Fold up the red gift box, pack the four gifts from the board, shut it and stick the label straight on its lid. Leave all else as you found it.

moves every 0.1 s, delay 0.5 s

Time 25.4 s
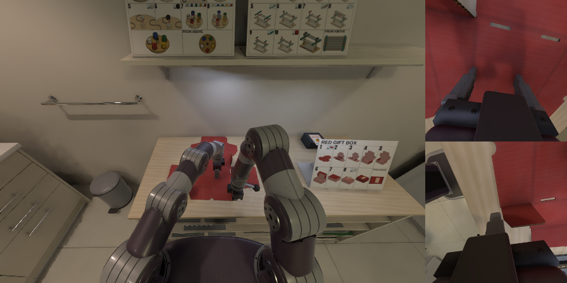C544 R529689332500600496502504600000e534565313 L507699383500600500498500400080e483604329

R499500508
R499496508
R499490510 L499506499
R499485513 L499506499500501500500
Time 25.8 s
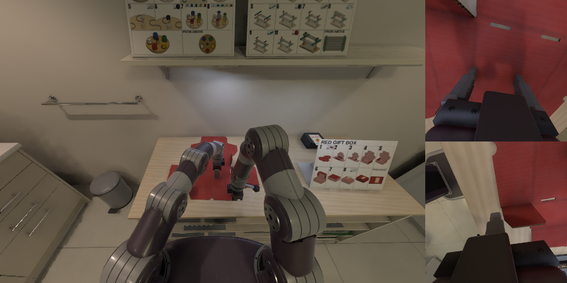C544 R529690333500600497502503600000e533566314 L507699383500600500498500400080e483604330

R499482518
R499482523
R499484528
R499488530
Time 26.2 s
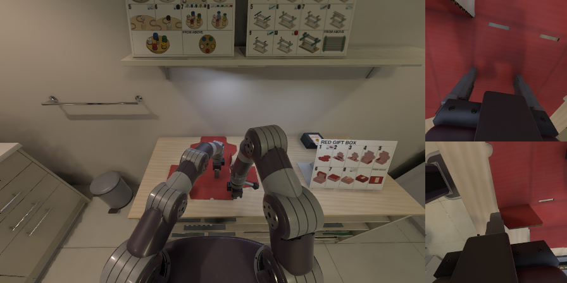C544 R529689336500600495502505600000e534567315 L507699384500600500498500400080e483605330

R499493532
R499499532
R499505530
R499508524 L498502498500500499500
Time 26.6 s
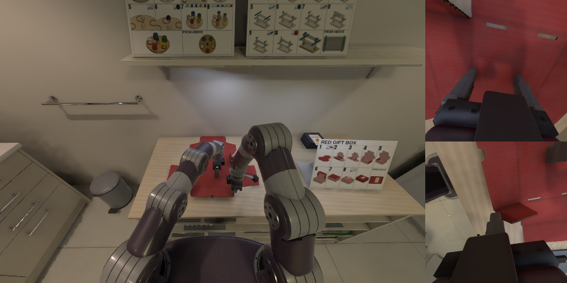C544 R528683342500600494502506600000e535563314 L507699384500600500498500400080e483605330

R499509516 L496496497500500497470
R499509509 L493481493500500493500
R499508504501500500500 L492462487500501488473
R500507501503500500500 L497453479499500484500
